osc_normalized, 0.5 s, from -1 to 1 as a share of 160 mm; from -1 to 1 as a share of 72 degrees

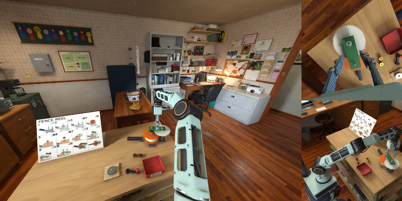R 623 -234 167, 0 0 -100, -91 42 0, 62. Camera 5 98 683, 84 -37 -39, -40 -92 0

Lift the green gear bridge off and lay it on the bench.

[0.008, 0.012, -0.134, 0.000, 0.000, 0.000, 0.10]
